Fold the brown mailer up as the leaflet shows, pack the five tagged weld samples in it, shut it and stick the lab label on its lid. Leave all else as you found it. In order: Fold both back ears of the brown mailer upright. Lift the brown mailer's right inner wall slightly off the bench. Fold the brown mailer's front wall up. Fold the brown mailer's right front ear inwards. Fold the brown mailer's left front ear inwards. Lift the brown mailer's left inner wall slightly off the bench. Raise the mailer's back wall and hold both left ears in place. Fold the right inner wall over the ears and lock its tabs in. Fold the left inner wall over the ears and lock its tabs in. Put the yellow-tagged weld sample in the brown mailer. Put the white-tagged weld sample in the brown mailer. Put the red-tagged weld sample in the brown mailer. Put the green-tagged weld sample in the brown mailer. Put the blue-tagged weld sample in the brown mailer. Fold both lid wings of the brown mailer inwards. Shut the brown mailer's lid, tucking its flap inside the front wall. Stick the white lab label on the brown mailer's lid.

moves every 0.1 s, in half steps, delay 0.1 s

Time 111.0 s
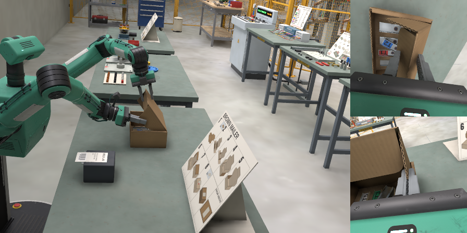C521 R481660638597523509509503400002e404596558 L479649679526596503596474512035e415604756

R497498500
L499500499500500500496
R483494495
R450486486e478486482
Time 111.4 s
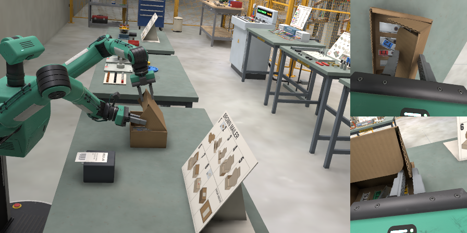C521 R480659638597523509509503400016e404597558 L479649679526596503596473512036e415604756

R420478483e464474477
R406472484497498500500e454468479
R416468482480490495508e448474468 L496504499
R435460476457476488500e448502430 L490508499501500496500
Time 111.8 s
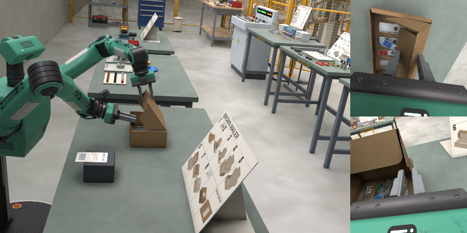C521 R467656635597523510510503401016e397592553 L479649679526596503596473512036e415604756

R457462473446468485500e458532404 L486516498501502487504
R474470476453472486500e471546408 L483524498502502480500
R481478482461478489500e477548424 L480532498503500473497
R484480485464480491500e476550432 L479538499504498469500
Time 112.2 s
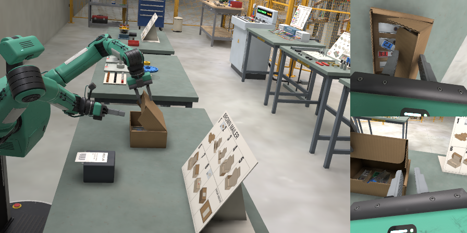C521 R457649630596519521526470408024e388595537 L477651678535594504593465511041e413603758

R484480482466480490500e469542436 L477538498503500476500
R486482479466480490500e465538440 L480536498502500489500
R491484478466480490500e467544442 L487534499500500503506
R492484476466480490500e464546445 L493532499498500514500
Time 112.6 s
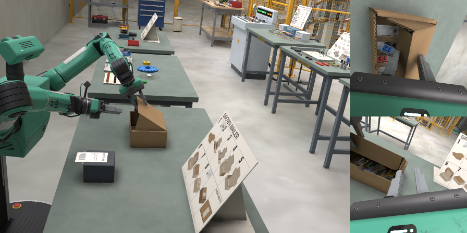C521 R454645626594519530535446424024e382604524 L472658678550586506586450511038e411602761

R493486478466480490500e463542449 L497528500498500520515
R493484478466480490500e459536456 L496522502498500520500
R492482476466480490500e456532459 L490514502498500523510
R492484476466480490500e459532465 L483508501496500531500
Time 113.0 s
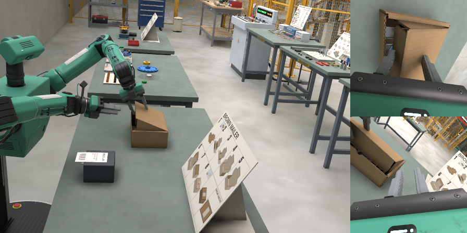C521 R452642621590521539540427445024e374612514 L471664677541591505591459511055e413605760

R493486475464480491500e459528468 L477502498494500536515
R493486475464480491500e461526472 L473500500496500537500
R493486475466480490500e462522476 L475502501497500533514
R493488475466480490500e468526479 L476510500497500527500
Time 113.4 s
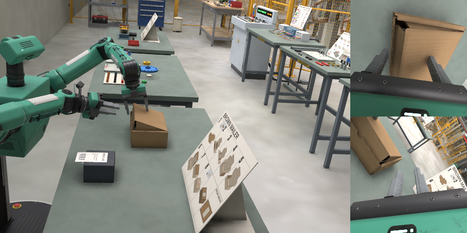C521 R451639615585526545541414471024e365618507 L468665677519598502597481512081e416608760

R493488475464480491500e471522481 L482514499497500521515
R493488475464480491500e477522484 L487516502498500517500
R495488473464478489500e481526485 L494520503499500513500
R495488473464480489500e485526486 L497522503
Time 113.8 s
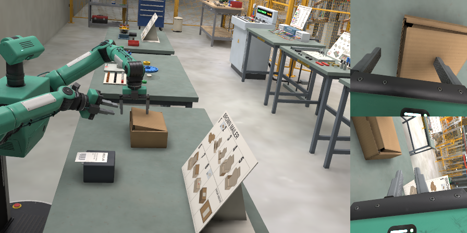C521 R450637610580532550537407499024e358623503 L464667677503600500599497512110e418611759

R495490479471484493500e493522490 L497522503
L497518503
R497498500496496499500 L494512503
L487508502
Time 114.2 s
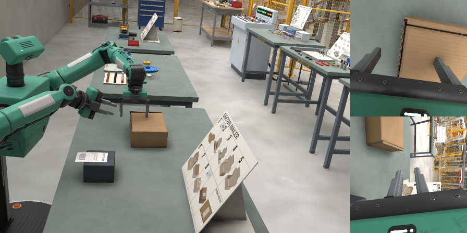C521 R450636605576537553531407520024e356628500 L464670677501600500599499512110e419613759

R499500501 L483508501
L483508501
L487508502
hold
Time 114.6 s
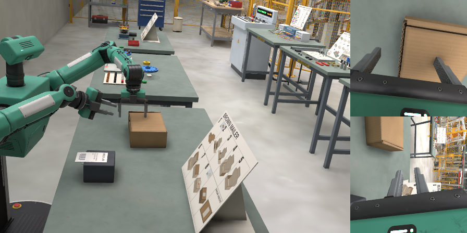C521 R450636605576537553531407521024e356628500 L462671677502600500599498512110e419613760

L494488503500498506470
L496454504500496506500e493482493
L506426511499478504460e484470494
L519424523499450501460e481468496
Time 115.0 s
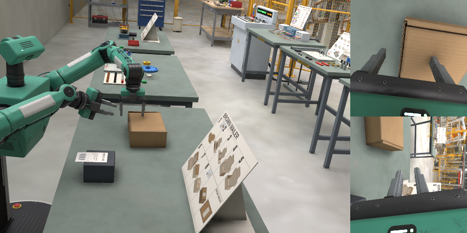C521 R450636605576537553531407521024e356628500 L462667677501600500599499513081e418611759

L531440534500426500469e483472498
L535458538500416500500e484476496
L537466540500414500500e486478495
L537468537500412500500e487480493
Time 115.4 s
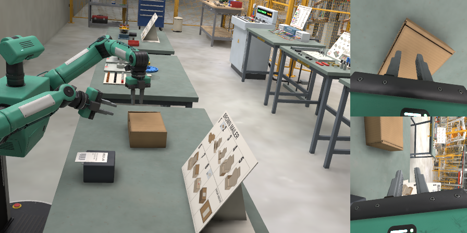C521 R450636605576537553531407521024e356628500 L467655683500600500583500556031e414605759

L537466537500412500500e490478490
L537468537500412500500e492480488
L538468538500414500500e491482486
L537468540501414499500e494484483
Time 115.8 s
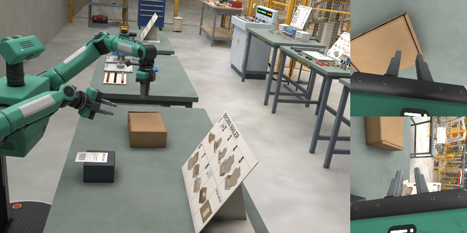C521 R450636605576537553531407521024e356628500 L475648690500600500533500594031e411600758

L535466538501412499500e495484482
L537466537500412500500e498484479
L528472529500432500500e499488480
L513486515501466499500
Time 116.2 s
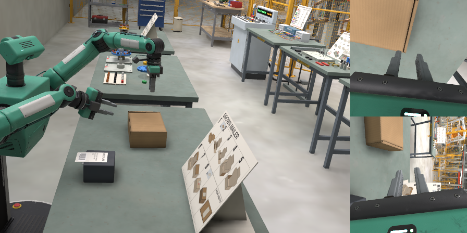C521 R450636605576537553531407521024e356628500 L483642698500600500471500596031e410596754

L500496506
L497498503499500499500
hold
L499500501500500500500
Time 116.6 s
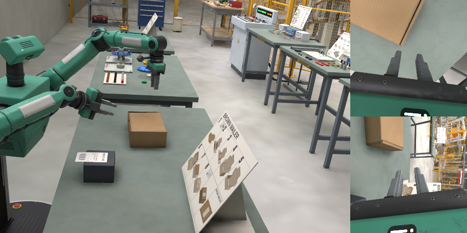C521 R450636605576537553531407521024e356628500 L485640700500600500457500590031e409595753

hold
B499500499
B494503490
B484507475
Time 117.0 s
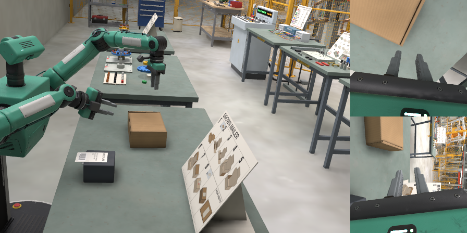C521 R450636605576537553531407521024e355628500 L486640700500600500457500590031e409595753

B473512457
B464516444
B459519435
B458520433
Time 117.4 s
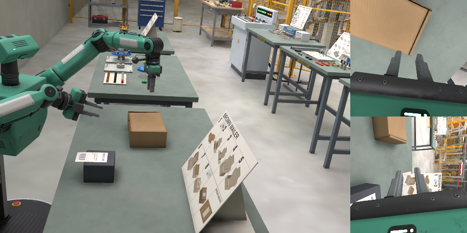C521 R434636596582537544533407517024e328628502 L480640686500600500467500594031e410595748

B460519435
B466515446
B475511460
B486506478
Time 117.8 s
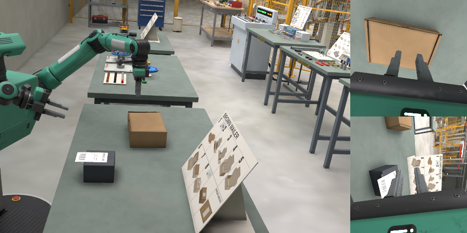C521 R405636586588537529535407511024e285628512 L466640666500600500485500599031e409596739

hold
hold
hold
hold
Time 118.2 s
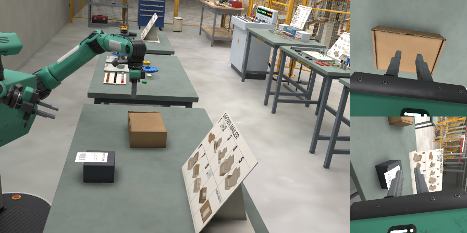C521 R399636584589537525536407510024e276628516 L464640662500600500488500599031e409596737

hold
hold
hold
hold
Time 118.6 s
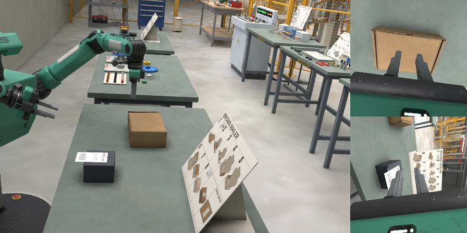C521 R399636584589537525536407510024e276628516 L463640662500600500488500599031e409595737

hold
R499504499 L503500506
R506532476 L532508519500498500500
R514564450 L562516533
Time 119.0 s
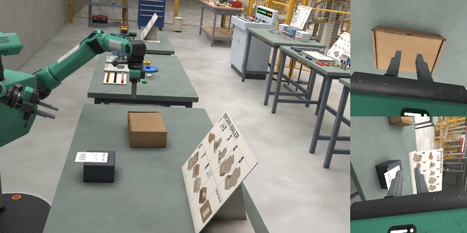C521 R399636584589537525536407510024e276628515 L464640662500600500488500599031e409596737

R519582436 L581522539500496500500
R517582434 L582524541e526532481
R516582436 L582522544499496499500e526532475
R513576441 L577520541499496499500
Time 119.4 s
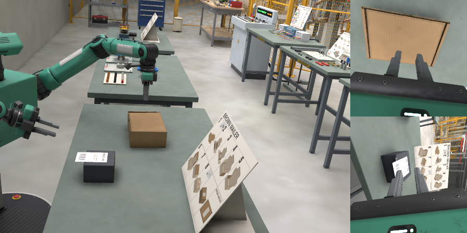C521 R403652572589537526536407510024e273639513 L479644669499600500486500599031e414602735

R508548461 L548514528
hold
hold
L497496503
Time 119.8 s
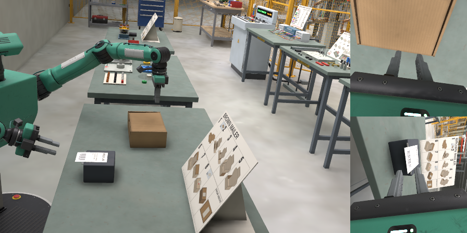C521 R405663563589537526536407510024e270645512 L490648675499600499485501599031e417606733

hold
hold
hold
hold
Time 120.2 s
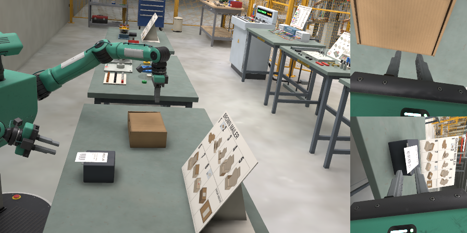C521 R405662563589537525536407510024e270645512 L490647675500600499485501599031e417606733

R499496504
hold
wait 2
R524514506501500490500
R550530511505500480500
